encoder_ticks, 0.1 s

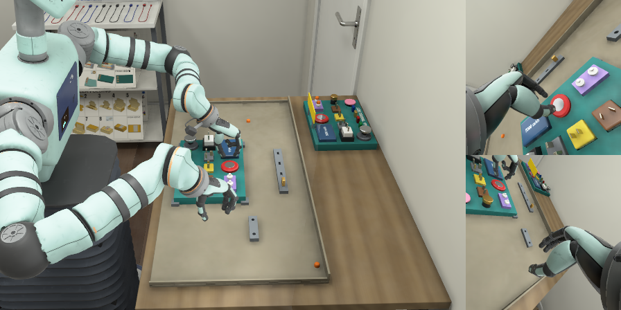R joints 38 82 -22 119 99 -71 33, 483 -288 948, 0 0 -100, 85 52 0, 39, tips 12 14 105, 18 65 106, 4 65 105. L joints 74 33 -63 107 72 -115 121, 517 22 880, 2 0 -100, -100 -3 -2, 10, tips 13 -23 104, 13 -56 106, 6 -37 62. Torso joints 205. Base. Camera 513 -1069 1670, 1 81 -59, 100 -2 -1
2486,2986,1798,3406,3174,1238,2429,39,12,14,105,18,65,106,4,65,105,2892,2429,1326,3270,2866,745,3422,10,13,-23,104,13,-56,106,6,-37,62,205,0,0,2048

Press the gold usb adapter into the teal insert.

2485,2986,1798,3406,3174,1239,2428,39,12,14,105,18,65,106,4,64,105,2918,2369,1337,3118,2817,843,3306,10,13,-23,105,13,-56,106,6,-37,62,205,0,0,2048
